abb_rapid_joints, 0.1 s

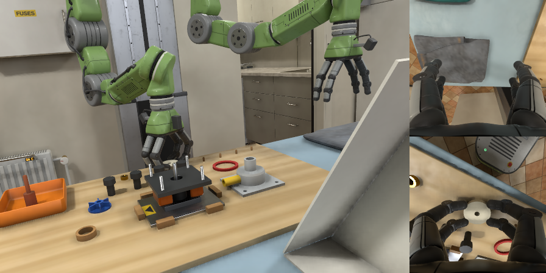R joints -20 -13 17 104 128 137 32, 371 -90 19, 0 0 -100, -45 89 0, 30, tips 19 -24 130, 18 22 130, -18 23 130, -18 -25 131. L joints 25 -8 70 50 122 145 -173, 478 386 153, 0 0 -100, 0 -100 0, 126, tips 18 74 147, 18 -74 147, -18 -74 147, -18 74 147. Torso joints 807. Base. Camera 1091 -290 280, -89 38 -25, 41 91 -9
T_ROB_R: MoveAbsJ [-20.3,-13.5,16.8,104.0,128.1,137.1,31.7], vmax, fine, tool0;
T_ROB_R: g_MoveTo 30.0;
T_ROB_R: Set_thumb [18.6,-23.8,130.0];
T_ROB_R: Set_index [18.4,22.2,130.2];
T_ROB_R: Set_middle [-18.4,23.0,130.3];
T_ROB_R: Set_ring [-18.4,-25.1,131.2];
T_ROB_L: MoveAbsJ [25.4,-8.1,69.7,49.6,122.4,144.8,-173.0], vmax, fine, tool0;
T_ROB_L: g_MoveTo 126.1;
T_ROB_L: Set_thumb [18.4,74.0,146.6];
T_ROB_L: Set_index [18.4,-74.1,146.5];
T_ROB_L: Set_middle [-18.4,-74.1,146.5];
T_ROB_L: Set_ring [-18.4,74.1,146.5];
Set_torso [807.1];
Set_base [0.0,0.0,0.0];

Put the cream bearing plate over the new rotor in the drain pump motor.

T_ROB_R: MoveAbsJ [-20.3,-13.8,17.7,104.2,127.1,138.5,30.7], vmax, fine, tool0;
T_ROB_R: g_MoveTo 15.4;
T_ROB_R: Set_thumb [18.2,-14.5,125.7];
T_ROB_R: Set_index [18.4,5.3,121.2];
T_ROB_R: Set_middle [-18.4,4.7,121.2];
T_ROB_R: Set_ring [-18.4,-4.1,120.2];
